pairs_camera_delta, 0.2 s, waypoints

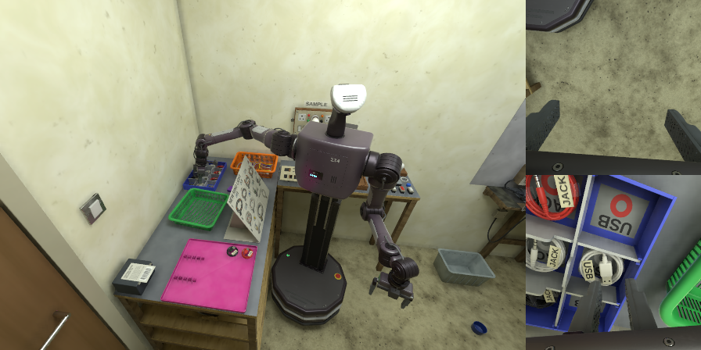R -406 36 1552, -20 82 54, 26 57 -78, 24. L 502 499 974, 0 81 59, 89 27 -37, 110. Base. Camera 1818, 0 -81 -59

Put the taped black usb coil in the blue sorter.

R: position x=+13 y=+2 z=-52 rotation rx=-0.5 ry=-4.8 rz=-5.1 | L: position x=+0 y=+0 z=+0 rotation rx=+0.0 ry=+0.0 rz=+0.0 | base forward=+0 left=+0 turn_left=+0.0
